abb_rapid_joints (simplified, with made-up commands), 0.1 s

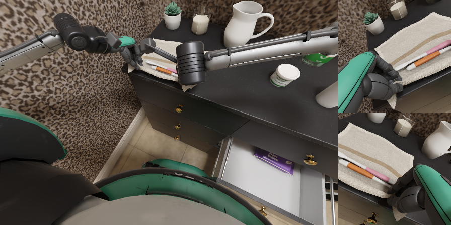R joints 106 19 -107 119 49 -82 124, 439 59 893, 8 19 -98, 98 -21 4, 0, tips 16 38 125, 22 51 126, 5 48 126, -12 47 122, -28 86 110. L joints 23 77 -22 126 63 -50 35, 475 239 893, 4 -21 -98, -97 22 -8, 0, tips 16 -38 125, 22 -53 126, 4 -50 126, -12 -45 120, -28 -49 110. Torso joints 221. Base. Head 14 55. Camera 131 18 1249, 42 14 -89, 24 -97 -4
T_ROB_R: MoveAbsJ [106.5,18.7,-106.8,118.7,48.5,-82.1,123.8], v10, fine, tool0;
T_ROB_R: g_MoveTo 0.0;
T_ROB_R: Set_thumb [15.6,37.7,125.0];
T_ROB_R: Set_index [21.6,51.1,125.9];
T_ROB_R: Set_middle [4.6,48.3,126.0];
T_ROB_R: Set_ring [-12.5,46.6,121.7];
T_ROB_R: Set_little [-27.5,86.4,110.0];
T_ROB_L: MoveAbsJ [22.9,77.2,-21.7,125.9,63.4,-50.0,34.9], v10, fine, tool0;
T_ROB_L: g_MoveTo 0.0;
T_ROB_L: Set_thumb [15.8,-37.7,125.4];
T_ROB_L: Set_index [22.0,-53.5,126.3];
T_ROB_L: Set_middle [4.3,-50.2,126.4];
T_ROB_L: Set_ring [-12.1,-44.9,119.6];
T_ROB_L: Set_little [-28.0,-49.1,109.7];
Set_torso [220.6];
Set_base [0.0,0.0,0.0];
Set_head [13.9,55.1];

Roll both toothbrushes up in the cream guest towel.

T_ROB_R: MoveAbsJ [105.5,20.9,-104.0,115.6,55.4,-78.9,118.5], v150, fine, tool0;
T_ROB_R: Set_thumb [19.0,71.7,109.0];
T_ROB_R: Set_index [19.1,32.6,117.5];
T_ROB_R: Set_middle [5.0,38.7,120.8];
T_ROB_R: Set_ring [-12.7,47.2,121.9];
T_ROB_R: Set_little [-27.5,89.3,108.7];
T_ROB_L: MoveAbsJ [31.7,69.5,-24.9,121.5,65.9,-63.4,31.7], v400, fine, tool0;
T_ROB_L: Set_thumb [19.1,-72.5,108.6];
T_ROB_L: Set_index [19.4,-34.2,117.4];
T_ROB_L: Set_middle [4.6,-39.9,120.8];
T_ROB_L: Set_ring [-11.2,-43.9,119.6];
Set_head [13.8,54.9];
